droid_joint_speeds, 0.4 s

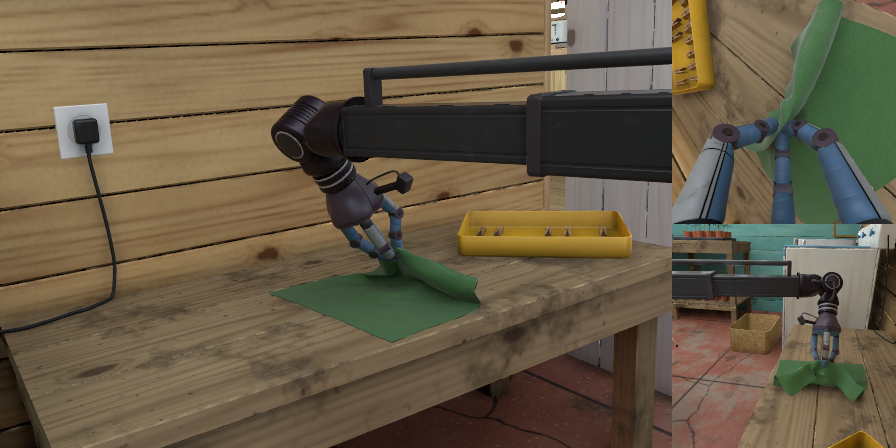R joints -58 239 239 -33 -97 -82, 629 686 487, 39 -38 -84, -63 55 -55, 2, tips 0 -16 145, 5 1 146, -5 1 146. Torso joints 212. Camera -368 528 762, 95 23 -22, 22 -97 -6

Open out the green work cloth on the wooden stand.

[0.07, -0.006, -0.006, 0.56, 0.14, -0.01, 0.98, 0.000, 0.000, 0.000, 0.000, 0.000, 0.000, 0.000, 0.000, 0.000, -0.002]
